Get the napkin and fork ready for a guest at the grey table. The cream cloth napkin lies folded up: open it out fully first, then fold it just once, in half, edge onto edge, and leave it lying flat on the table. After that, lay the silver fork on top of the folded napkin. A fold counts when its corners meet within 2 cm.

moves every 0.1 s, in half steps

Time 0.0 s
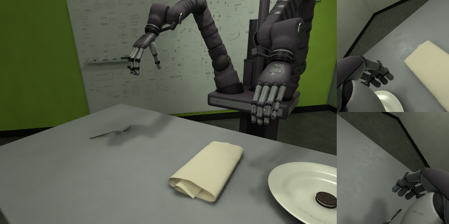C521 R475533474500600500435500424114t515476637i521609641m504609641r487610636l472611618e543464572 L568558398500600500565500576114t515524637i521391641m504391641r487390636l472389618e635464484

R502498502t500501500i500499500m500499500r500499500l500499500 L502498502
R508504492500494502500t500511502i500488500m500488500r500488500l501490503
R516510478500484504500t500513502l501488502
R526520462502474508500t500516501i500489500m500488500r500488500l500486501
R532528448502464510500t500513500i500488500m500488500r500488500l500489500
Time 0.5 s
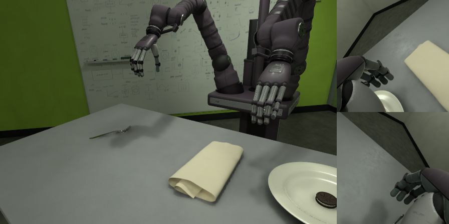C521 R478535470497600501443499418087t515493640i521595641m504595641r487595636l473594621e542465570 L569558398500600500565500576114t515524637i521391641m504391641r487390636l472389618e635463484

R538532440500458512500t500512500i500488500m500488500r500488500l500489500
R540536438500456512500t500512500i500488500m500488500r500488500l500488500
R540536436498456514500t500511500i500488500m500488500r500488500l500489500
R540536436498456514500t500509500i500488500m500488500r500488500l500490500
R540536436498456514500t500500501i500499499m500500499r500495500l500498500
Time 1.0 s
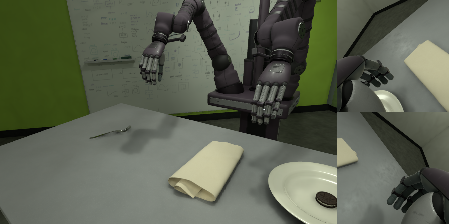C521 R485543457488599498471495404050t515510640i521575641m504575641r488575636l473577621e539467564 L569558398500600500565500576114t515524637i521391641m504391641r487390636l472389618e635463484

R540536438496456512500t501513499i500493498m500498499r500497500l500498500
R542536438496456512500t500498500i500497500m500496500r500498500l500498500
R540536438494456512500t500499500m500496501
R542536436494454512500t499498500i500500501m500500501
R540536438492454512500t501517497i500491498m500497499
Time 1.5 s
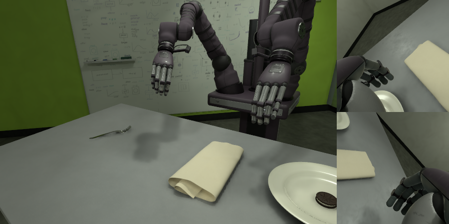C521 R493551443481598491503491400045t515513640i521571640m504573641r488573636l473575621e534471557 L569558398500600500565500576114t515524637i521391641m504391641r487390636l472389618e635463484

R540536438492454510500t500499500i500499500m500499500
R538536438492456510500t500496500i500502501m500499500
R538536438490456510500
R538536438490456508500
R538538438490456508500
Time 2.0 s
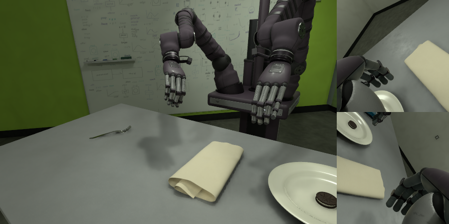C521 R500557431479596480532487406044t515513639i521571641m504572640r488573636l473575621e525480551 L569558398500600500565500576114t515524637i521391641m504391641r487390636l472389618e635463484

R538542436488456508500
R540550434488456508500
R540558434488456506500
R540570432488456506500
R540584430488458504500
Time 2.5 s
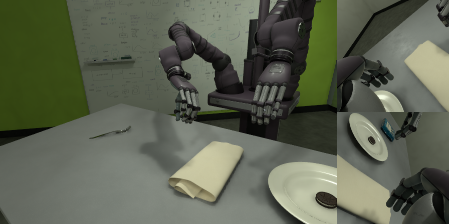C521 R509570415483592466563483424044t515513639i521571641m504572640r488573636l473575621e514496541 L569558398500600500565500576114t515524637i521391641m504391641r487390636l472389618e635463484

R538594432488462504500
R538598436488466502500
R532590448490474502500
R524572460492480500500
R516546474
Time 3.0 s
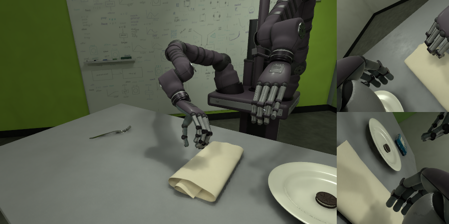C521 R516587403490590457577480439044t515513639i521571641m504572640r488573636l473575621e509518530 L569558398500600500565500576114t515524637i521391641m504391641r487390636l472389618e635463484

R510524486498494500500
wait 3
R500498502
hold
hold
R500496504
hold
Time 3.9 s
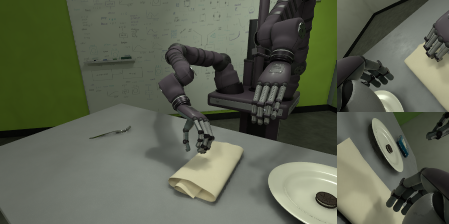C521 R517590401491590456578479441044t515513639i521571641m504572640r488573636l473575621e509522528 L569558398500600500565500576114t515524637i521391641m504391641r487390636l472389618e635463484

hold
R502496502
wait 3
R502500502
R502506502
R502510500
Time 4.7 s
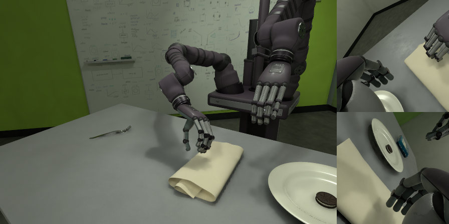C521 R517590402491590456578479441044t515513639i521571641m504572640r488573636l473575621e509522528 L569558398500600500565500576114t515524637i521391641m504391641r487390636l472389618e635463484

R502514500
R502514500
R502514500
R502512500
R502512500
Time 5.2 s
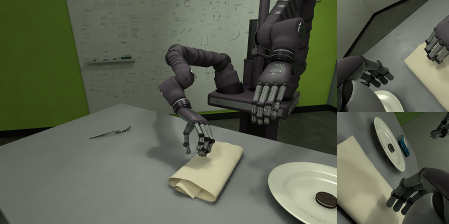C521 R517593401491590456578479441044t515513639i521571641m504572640r488573636l473575621e509524527 L569558398500600500565500576114t515524637i521391641m504391641r487390636l472389618e635463484

R502512502
R502514502
R502514502
R502514500
R502512500
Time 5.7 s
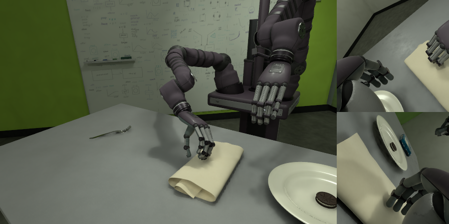C521 R517596401491590456578479441044t515513639i521571641m504572640r488573636l473575621e509525527 L569558398500600500565500576114t515524637i521391641m504391641r487390636l472389618e635463484

R502512502
R502512502
R500512502
R500512502
R500512502
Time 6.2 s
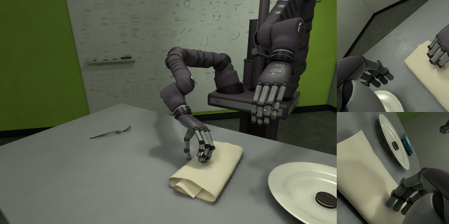C521 R517599401491590456578479441044t515513639i521571641m504572640r488573636l473575621e509527526 L569558398500600500565500576114t515524637i521391641m504391641r487390636l472389618e635463484

R500512502
R502512502
R502512502
R502498502
hold
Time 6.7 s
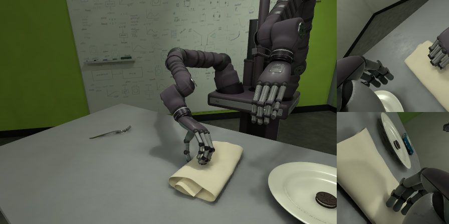C521 R517601401490589456578480441043t514513639i521571641m504572640r488573636l473575621e508527526 L569558398500600500565500576114t515524637i521391641m504391641r487390636l472389618e635463484

Rt501499501
hold
Rt501499501
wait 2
R500500502498498500500t501503500i500496500m500496500r500496500l500497500
R498500502t500505500i500494500m500495500r500495500l500495500
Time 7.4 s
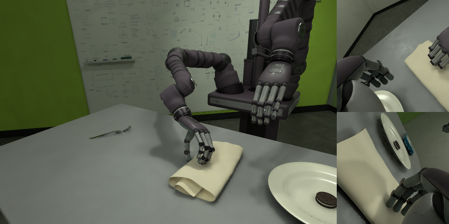C521 R517600401491589456578480441042t515513640i521570641m504571641r488572636l473574621e508527526 L569558398500600500565500576114t515524637i521391641m504391641r487390636l472389618e635463484

R496500504i500494500m500495500r500495500l500495500
R496500504t500510500i500490500m500490500r500490500l500490500
R494500506t500511500i500494500m500490500r500490500l500489500
R494500506t500505500i500494500m500495500r500495500l500495500
R494500508i500498500r500496500l500496500
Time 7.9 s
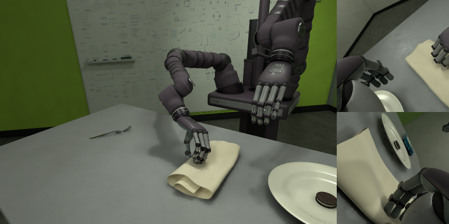C521 R516601402491589456579479442019t515525640i521559641m504558641r488559636l473561621e508528527 L569558398500600500565500576114t515524637i521391641m504391641r487390636l472389618e635463484

R494500508t501506498i500494498m500498499r500493500l500494500
R494500508t501514496i499492497m500496498
R494500508t501514496i499492497m500495498l500496500
R494500506t501510497i500494498r500498500l500498500
R494500506i500495499m500497500r500498500l500498500
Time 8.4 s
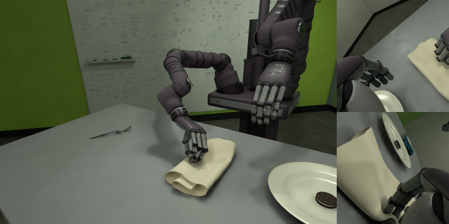C521 R515601403491589456579479442000t516537637i521552639m504553638r487551636l473554621e507529528 L569558398500600500565500576114t515524637i521391641m504391640r487390636l472389618e635463484

R494500506t500506499l500498500
R494500508i499494498m500498500r500498500l500498500
Rt501508498i499493498m500497500r500498500l500498500
R496500506t501508498r500498500l500498500
Rt501509497i500492497m500497499r500498500l500498500
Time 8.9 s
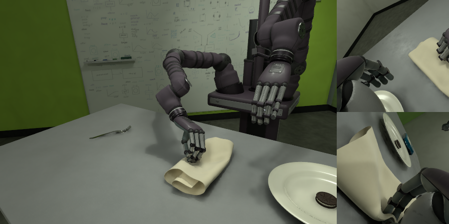C521 R514602404491589456579479442000t516537638i520551640m504551639r487548636l473551621e506529529 L569558398500600500565500576114t515524637i521391641m504391641r487390636l472389618e635463484

Rt501510497i500491497m500497499r500498500l500498500
hold
R500496502m500497499r500499500l500499500
R502482500t501511497m500497499r500499500l500499500
R506462496i498491497
R510442494i498490496m500496499r500499500l500499500
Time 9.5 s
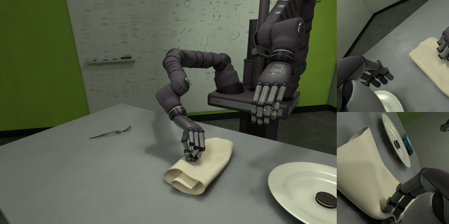C521 R514600404491589456579479442000t516538638i521551641m504550640r487546636l473549621e506528529 L569558398500600500565500576114t515524637i521391641m504391641r487390636l472389618e635463484

R510430494t501512496r500499500l500499500
R512418496r500498500l500499500
R510408500502500502500i499489496
R510392504502500504500m501496498l500499500
R510376506504500506500
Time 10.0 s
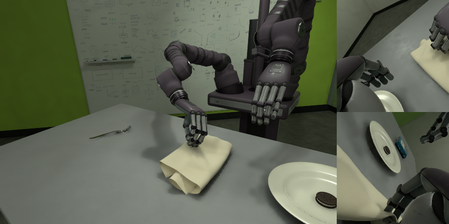C521 R515583403490589456579480442000t515537638i521550641m504549640r487544636l473547621e509518530 L569558398500600500565500576114t515524637i521391641m504391641r487390636l472389618e635463484

R512366508504500506500
R510360510504500506500
R510360512504500506500
R510358512504500506500t501513496
R510360514504500506500
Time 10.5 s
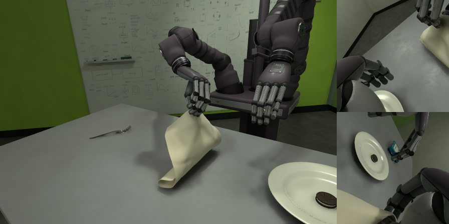C521 R517558405487590458580485441000t515537638i521550641m504549640r487544636l473547621e515504532 L569558398500600500565500576114t515524637i521391641m504391641r487390636l472389618e635463484

R504360518506500506500
R490368534508498508500i499489495m500495498
R474378550508498510500
R454398570508498512500l500499500e506468528
R442414584510496512500r500499500e498472538
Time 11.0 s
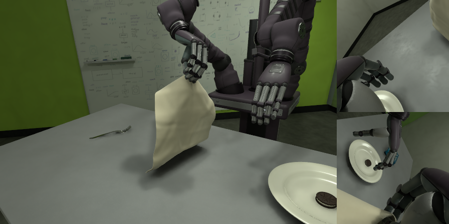C521 R515532411482591462581492442000t515537638i521550641m504549640r487544636l473547621e520494535 L569558398500600500565500576114t515524637i521391641m504391641r487390636l472389618e635463484

R432428592510496514500
R426436594510494514500
R422446594510494514500
R420456592510494514500
R418468588510496512500
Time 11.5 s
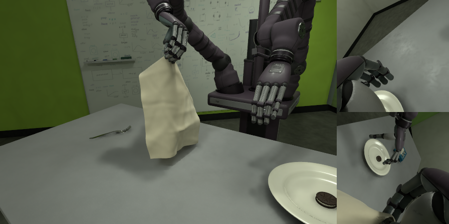C521 R498517431474591467583504445000t515537638i521550641m504549640r487543636l473546621e519489544 L569558398500600500565500576114t515524637i521391641m504391641r487390636l472389618e635463484

R418480584510496512500
R416492578510496512500
R416498576510496512500
R416502574508496512500
R418504570508496510500
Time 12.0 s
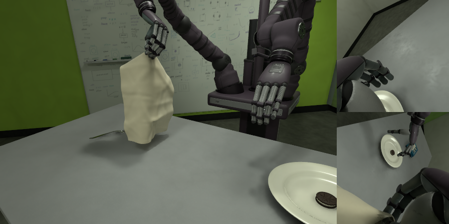C521 R480515447467590472584515448000t515537638i521550641m504549640r487543636l473546621e517488549 L569558398500600500565500576114t515524637i521391641m504391641r487390636l472389618e635463484

R430504560506496510500
R446502548
R468500530504498506500
R484498516
hold
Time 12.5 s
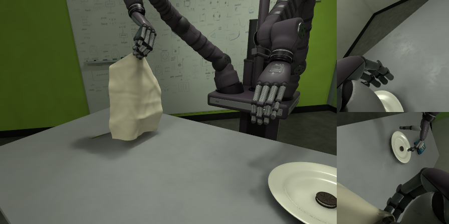C521 R469516455463589474584520450000t515537638i521550641m504549640r487543636l473546621e515489551 L568558398500600500565500576114t515524637i521391641m504391641r487390636l472389618e635463484

hold
hold
hold
hold
R504500502
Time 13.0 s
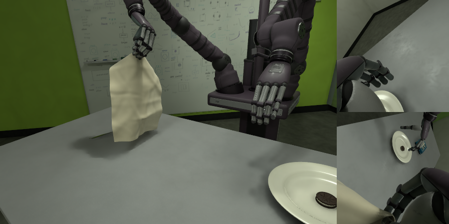C521 R468516456463589474584521450000t515537638i521550641m504549640r487543636l473546621e515489551 L569558398500600500565500576114t515524637i521391641m504391641r487390636l472389618e635463484

hold
R504498502
hold
hold
hold
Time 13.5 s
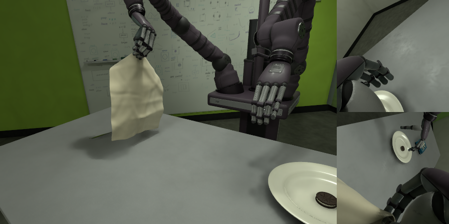C521 R469516456463589474584521450000t515537638i521550641m504549640r487543636l473546621e515489551 L569558398500600500565500576114t515524637i521391641m504391641r487390636l472389618e635463484

hold
hold
hold
hold
hold
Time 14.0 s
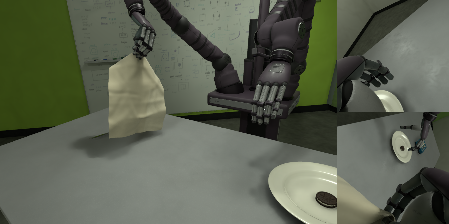C521 R469516456463589474584521450000t515537638i521550641m504549640r487543636l473546621e515489551 L569558398500600500565500576114t515524637i521391641m504391641r487390636l472389618e635463484

hold
hold
hold
hold
hold
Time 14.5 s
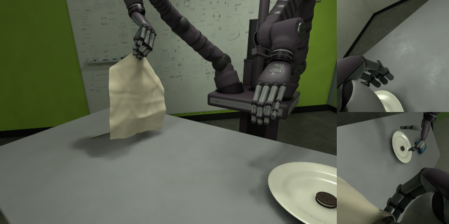C521 R469516456463589474584521450000t515537638i521550641m504549640r487543636l473546621e515489551 L569558398500600500565500576114t515524637i521391641m504391641r487390636l472389618e635463484

hold
hold
hold
hold
hold
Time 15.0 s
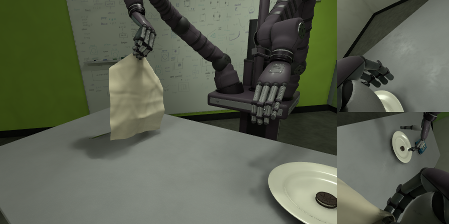C521 R469516456463589474584521450000t515537638i521550641m504549640r487543636l473546621e515489551 L569558398500600500565500576114t515524637i521391641m504391641r487390636l472389618e635463484

hold
hold
hold
hold
hold
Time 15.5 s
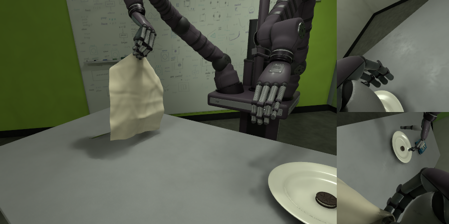C521 R469516456463589474584521450000t515537638i521550641m504549640r487543636l473546621e515489551 L569558398500600500565500576114t515524637i521391641m504391641r487390636l472389618e635463484

hold
hold
hold
hold
hold
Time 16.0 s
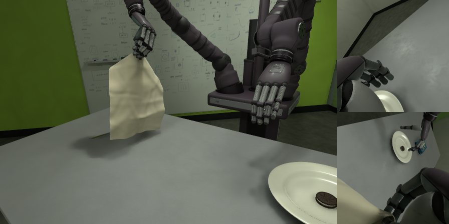C521 R469516456463589474584521450000t515537638i521550641m504549640r487543636l473546621e515489551 L569558398500600500565500576114t515524637i521391641m504391641r487390636l472389618e635463484

hold
hold
hold
hold
hold
R516508490
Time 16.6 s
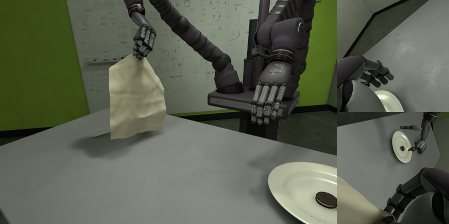C521 R469516456463589474584521450000t515537638i521550641m504549640r487543636l473546621e515489551 L569558398500600500565500576114t515524637i521391641m504391641r487390636l472389618e635463484

R530518478e496506502
R548532462
R558542452498500500500
R564550448498500498500
R566558446
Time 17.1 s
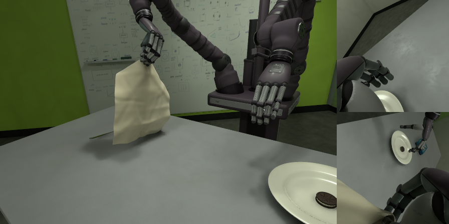C521 R477523448463589474584520450000t515537638i521550641m504549640r487543636l473546621e515489552 L569558398500600500565500576114t515524637i521391641m504391641r487390636l472389618e635463484

R566568446496502496500
R564580446496504494500
R562590448494504492500
R560594450494504490500
R558598452492506490500
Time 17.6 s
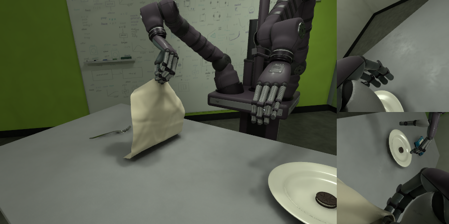C521 R490540437466590473584516448000t515537638i521550641m504549640r487543636l473546621e514491550 L569558398500600500565500576114t515524637i521391641m504391641r487390636l472389618e635463484

R556600452492506490500
R556600452492506490500
R556600452492504490500
R558600452492506490500
R558600452492506490500e488540466
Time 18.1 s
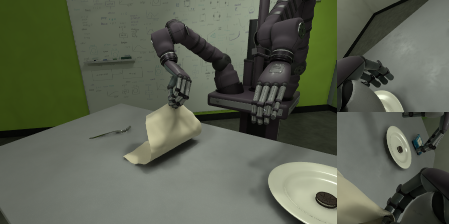C521 R502561426472591470582507444000t515537638i521550641m504549640r487543636l473546621e512496545 L569558398500600500565500576114t515524637i521391641m504391641r487390636l472389618e635463484

R558598452492504490500
R554594454490504490500
R550586458490504490500
R544576462490502490500
R542570464490500488500
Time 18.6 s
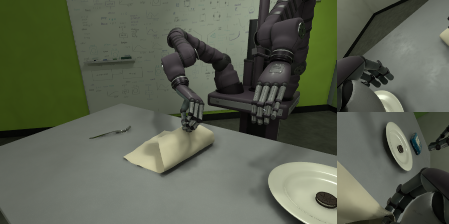C521 R513580417477591466581498441000t515537638i521550641m504549640r487543636l473546621e511504538 L569558398500600500565500576114t515524637i521391641m504391641r487390636l472389618e635463484

R540568466490500488500
R538566466490500486500
R538564466488500486500
R534556470490500488500
R530548476490500490500
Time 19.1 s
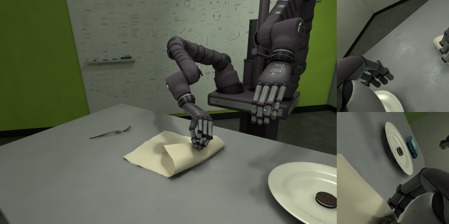C521 R520592410485591460580487441000t515537638i521550641m504549640r487543636l473546621e509515532 L569558398500600500565500576114t515524637i521391641m504391641r487390636l472389618e635463484

R520530484
R512516492496500496500
R504504498
hold
hold
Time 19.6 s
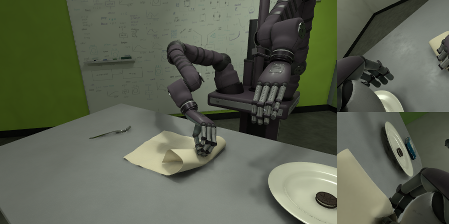C521 R524597407489590457579482442000t515537638i521550641m504549640r487543636l473546621e508519530 L569558398500600500565500576114t515524637i521391641m504391641r487390636l472389618e635463484

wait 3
R500496502
hold
hold
R500498502t501511497i499491496m500498499r500502500l500502500 Lt500490502i500512500m500512500r500512500l501509503
Rt500499499i500500498m500505500r499510500l499510501 Lt500489502l501510503
Rt500487501i500510499m500513500r500515500l500515500 Lt500487501i500511500m500512500r500512500l500512501
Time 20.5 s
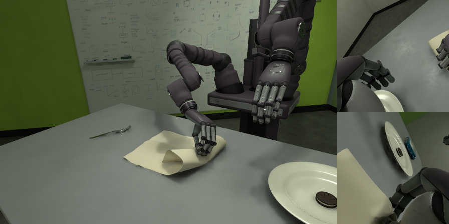C521 R523597407489590457579482442000t515537638i521551641m504550640r487547636l472550621e508519531 L569558398500600500565500576100t515516639i521401641m504401641r487400636l473397621e635463484

Rt500482501i500513499m500514500r500517500l500517500 Lt500494500m500505500r500505500l500504499
Rt500484502i500512501l500511499 Lt500495500i500505500m500505500r500505500l500503499
Rt500493500r500507500l500506499 Lt500497501i500502500m500501500l500502500
Rt500498500i500501500 Lt500489501i500505500m500503500
Lt500496500i500502500m500501500
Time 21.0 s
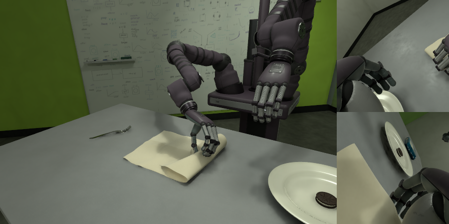C521 R523597407489590457579482442030t515519639i521565641m504564640r487565636l472567620e508519531 L569558398500600500565500576082t515505640i521408641m504407641r488407636l473404621e635463484

R502488502 Lt500493500i500504500m500503500
R502468502 Lt500506499i500499500m500501500
R502444502
R500426502 Lm500499500
R496420512502506500500
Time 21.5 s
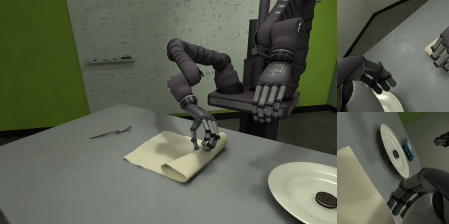C521 R523590407489590457579482442030t515519640i521564640m504564640r487565636l473567620e509516532 L569558398500600500565500576083t515507639i521409641m504409641r488407636l473405621e635463484

R490424528504516498500
R482442546508528498500
R474464562510536496500
R468482572512542494500
R466490578512546492500
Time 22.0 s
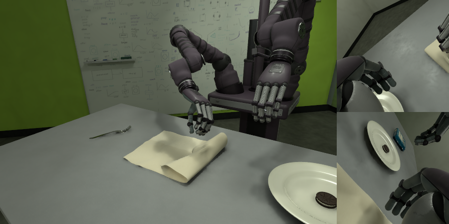C521 R519580416483592464567484427030t515519640i521564640m504564640r487566636l473567620e514499539 L569558398500600500565500576083t515507639i521409641m504409641r488407636l473405621e635463484

R464494580512548492500
R464494580512548492500
R462496578512548492500
R462496578512548490500
R462496578510548490500 L496500508
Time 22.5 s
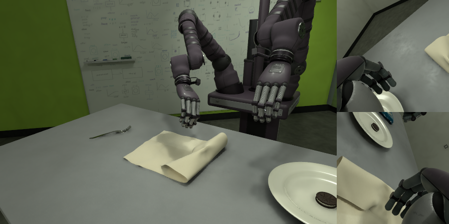C521 R512580431480595477541487410030t515519640i521564640m504564640r487566636l473567620e527481544 L569558398500600500565500576083t515507639i521409641m504409641r488407636l473405621e635463484

R462494580508548490500 L486506522500502500500
R462494580508548490500 L470512542500506500500
R462494580508548488500 L456520564500508500500
R462494578508548488500 L442526580500510500500
R462496578506548488500 L434532592500510500500
